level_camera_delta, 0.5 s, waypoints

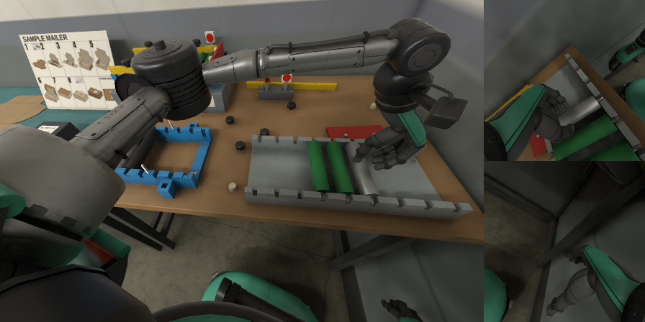R 325 636 -64, 0 100 0, 40 0 92, 96, tips 15 -12 123, 21 106 124, 4 106 125, -13 107 122, -28 104 102. L 257 317 238, -28 96 3, -95 -28 13, 34, tips 14 -22 124, 21 -71 126, 4 -71 125, -12 -72 121, -28 -73 109. Base. Head 24 42. Camera 1239, -6 78 62, 100 7 0

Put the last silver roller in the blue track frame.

R500500500t500500500i500500500m500500500r500500500 L496525503500500500501t500500500i500500500m500500500r500500500l500500500 E499500
